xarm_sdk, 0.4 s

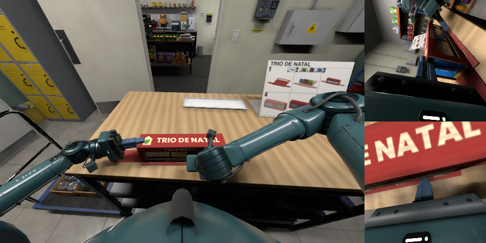R 357 -69 20, 50 0 -87, 1 -100 0, 0. L 397 148 100, 22 -98 0, -1 0 -100, 2. Base. Head 0 41. Camera 113 0 445, 75 0 -66, 0 -100 0
right.set_servo_cartesian([356.9, -68.7, 19.8, -180.0, -29.7, 0.3])
right.set_gripper_position(0)
left.set_servo_cartesian([396.9, 148.0, 99.9, -90.0, -0.3, -167.4])
left.set_gripper_position(14)
base.move(0.0, 0.0, 0.0)
head.move(0.0, 41.3)

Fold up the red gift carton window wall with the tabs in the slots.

right.set_servo_cartesian([357.1, -68.6, 19.4, -180.0, -29.7, 0.3])
left.set_servo_cartesian([396.6, 147.9, 95.5, -89.8, 1.8, -167.4])
left.set_gripper_position(0)
base.move(0.0, -0.1, 0.0)
